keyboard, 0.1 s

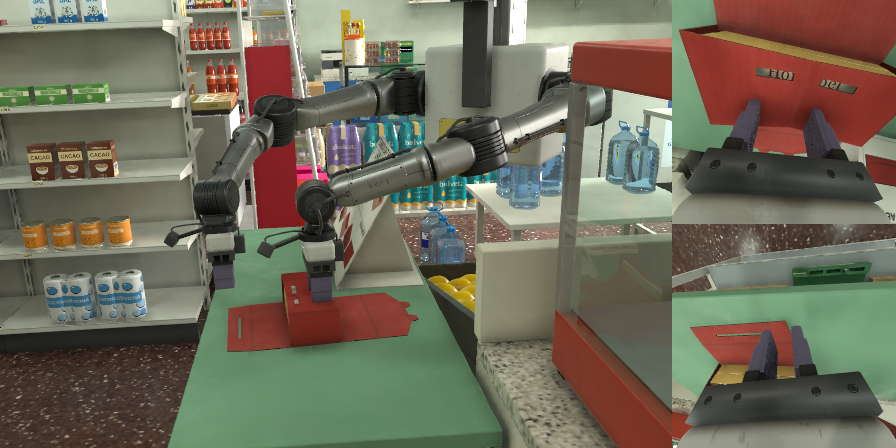R -246 492 1227, 3 99 -16, -15 16 98, 21. L -48 482 1143, 1 100 -4, -14 4 99, 55. Base. Camera 1412, -1 29 96, 100 4 0

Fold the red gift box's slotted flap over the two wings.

R> a8 f8 s1 i3 j1 L> x1
